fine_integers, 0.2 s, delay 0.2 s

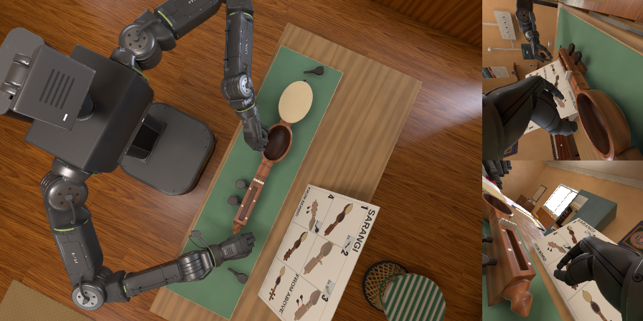R 559 -128 112, 35 39 -85, 62 59 52, 0, tips 13 32 104, 14 46 105, 5 37 61, -8 34 54, -18 33 49. L 472 162 140, 67 13 -73, -22 98 -3, 32, tips 13 -9 104, 13 -70 105, 5 -37 62, -8 -34 55, -18 -33 50. Base. Camera 484 0 1095, -5 7 -100, 90 44 -1
55860,-12789,11198,11197,26373,7637,0,1307,3196,10362,1388,4604,10460,527,3654,6134,-820,3393,5429,-1787,3297,4922,47174,16244,13970,-2714,23745,708,3199,1273,-870,10429,1252,-6982,10514,541,-3678,6241,-786,-3379,5485,-1814,-3292,5022,0,0,0

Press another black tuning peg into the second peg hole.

59506,-14223,10593,4151,28557,3054,0,1307,3096,10463,1388,4804,10560,527,3654,6234,-824,3318,5515,-1772,3250,5055,49865,30538,13736,-4439,23825,1041,3176,1268,-917,10430,1263,-6958,10524,542,-3679,6251,-796,-3385,5410,-1804,-3294,5035,7,5,1
